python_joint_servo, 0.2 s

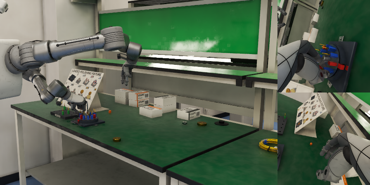R joints 80 85 -81 97 118 -46 -19, 661 -396 242, -5 8 -100, 75 66 2, 40, tips 14 23 134, 26 79 135, 7 79 135, -11 43 71. L joints 74 7 -100 109 15 -89 70, 490 -181 62, 44 26 -86, -64 76 -9, 0, tips 17 -40 133, 17 -62 135, 7 -49 68, -11 -47 60. Torso joints 675. Base. Camera -944 -1372 515, 86 47 -18, 48 -88 0
right.servo_j([1.394, 1.475, -1.415, 1.701, 2.055, -0.801, -0.332])
right.gripper.move(0.040)
right.move_thumb(0.014, 0.023, 0.134)
right.move_index(0.026, 0.079, 0.135)
right.move_middle(0.007, 0.079, 0.135)
right.move_ring(-0.011, 0.043, 0.071)
left.servo_j([1.291, 0.130, -1.747, 1.894, 0.253, -1.553, 1.228])
left.gripper.move(0.000)
left.move_thumb(0.017, -0.040, 0.133)
left.move_index(0.017, -0.062, 0.135)
left.move_middle(0.007, -0.049, 0.068)
left.move_ring(-0.011, -0.047, 0.060)
torso.move(0.675)
base.move(0.000, 0.000, 0.000)

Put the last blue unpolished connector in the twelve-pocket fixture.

right.move_thumb(0.014, 0.022, 0.133)
right.move_middle(0.007, 0.078, 0.135)
left.servo_j([1.288, 0.129, -1.750, 1.890, 0.249, -1.550, 1.228])
left.move_thumb(0.022, -0.079, 0.112)
left.move_index(0.026, -0.023, 0.111)
left.move_middle(0.007, -0.049, 0.067)
